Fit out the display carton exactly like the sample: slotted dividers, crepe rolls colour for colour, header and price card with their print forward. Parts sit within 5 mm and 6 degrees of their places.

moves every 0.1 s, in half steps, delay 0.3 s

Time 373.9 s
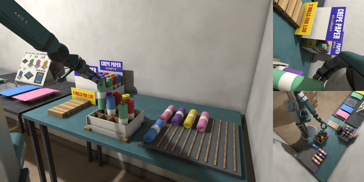C518 R456553450572567517476502597032t514523624i521569625m505571625e392463353

R499510502504500498500
R500510500504500498500
R500512500
R500514500
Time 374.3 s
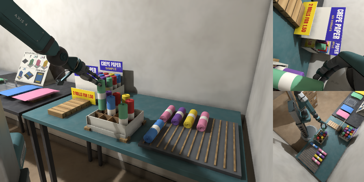C518 R456554451573565519475499597032t514523624i521569625m505571625e392463353

R500512500
R498512499
R498512499
R500512500
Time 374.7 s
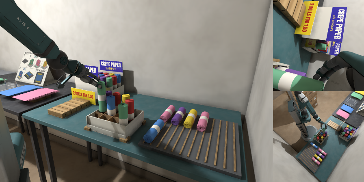C518 R456557451574565520475498597032t514523624i521569625m505571625e393463355

R500512500
R500512500t503518496
R500510500
R500510500
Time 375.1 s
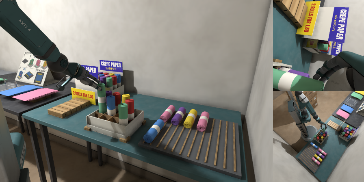C518 R456559451574565520475498597032t514523624i521569625m505571625e394463357

R500512500
R500512500
R500512500
R500512500
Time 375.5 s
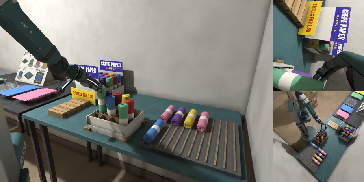C518 R456562450574565520475498597032t516523624i521569625m505571625e395463359

R500512500
R500512500
R500512500
R500512500
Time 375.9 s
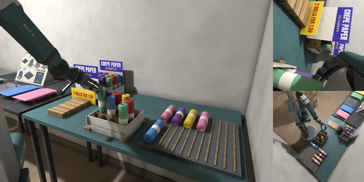C518 R456564451574565520475498597032t516523624i521569625m505571625e396463361

R500510500
R500510500
R500512500
R500512500t500518496i499489497
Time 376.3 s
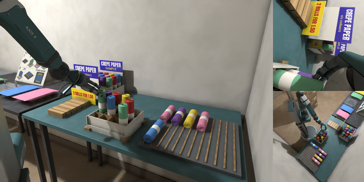C518 R456567451574565520475498597032t516523624i521569625m505571625e398464363

R500510500
R500508500
hold
hold
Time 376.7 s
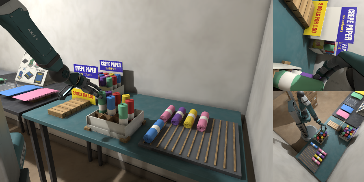C518 R456569451574565520475498597032t516523624i521569625m505571625e399464365

hold
Rt501516496i500491498m500494498
Rt501512498i500493499m500495499
Rt500510498i500495499m500496499
Rt500508498i500496499
Rt500507499m500496499
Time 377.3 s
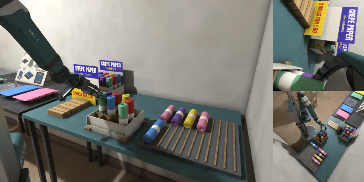C518 R456570451574565520475498597033t515523624i521569625m505571625e399465366

Rt500506499i500497499m500497499
R498502499t500505499
R497504498i500498500
R497508498t500505499
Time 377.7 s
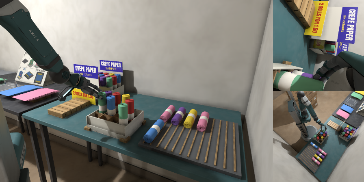C518 R456570451574565520475498597034t515522624i521570625m504571625e399465366

R498508499
R499506502
R499504502t500504499
R500504500
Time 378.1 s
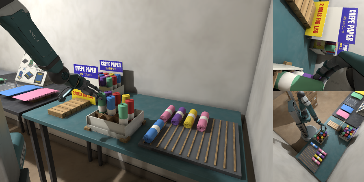C518 R456571450574565520475498597034t515521624i521570626m504571625e400465366

hold
hold
hold
Rt500502500i500499500m500499500
